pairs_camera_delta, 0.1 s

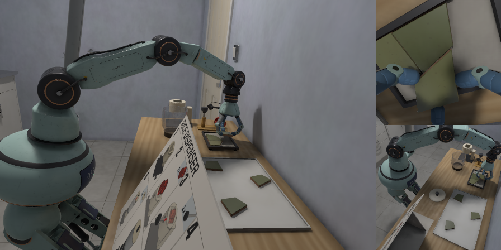R 174 43 1103, -12 98 17, 75 -3 66, 47, tips 0 -34 137, 27 15 133, -27 15 133. Base. Camera 419, 7 -95 -32

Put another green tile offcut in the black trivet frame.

position x=+1 y=+7 z=+5 rotation rx=-0.8 ry=-1.7 rz=+1.2 grip=-15 thumb thumb_x=+0 thumb_y=+4 thumb_z=-1 index index_x=-3 index_y=-2 index_z=-1 middle middle_x=+2 middle_y=-3 middle_z=-1 | base forward=+0 left=+0 turn_left=+0.0
